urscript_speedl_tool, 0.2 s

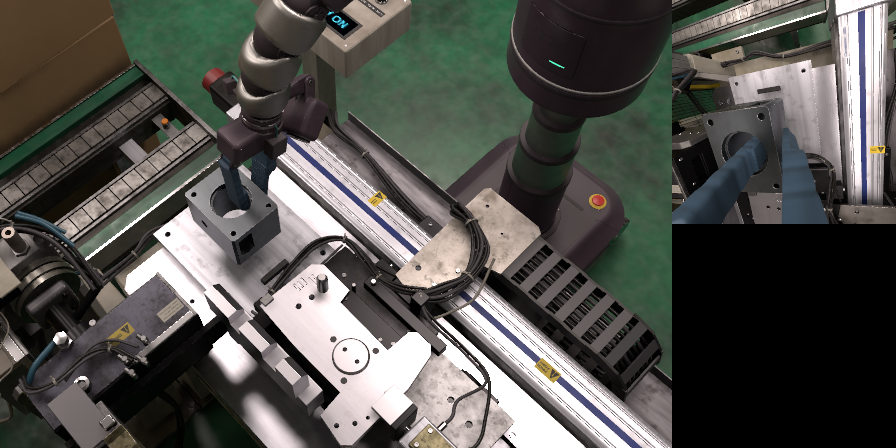R -171 1205 722, -15 98 -14, 71 20 67, 24. Camera 1365, -2 88 48, 100 3 0

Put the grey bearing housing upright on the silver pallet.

speedl(in_tool([0.008, 0.019, 0.082, 0.00, 0.00, 0.00]), a=5)
rq_move(255)
